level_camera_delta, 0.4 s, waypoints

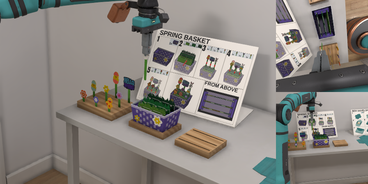R 43 475 1524, -1 100 1, -64 0 -77, 1. Camera 735, 1 38 92, 100 -3 0

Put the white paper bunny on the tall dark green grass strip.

R570509428499500499499
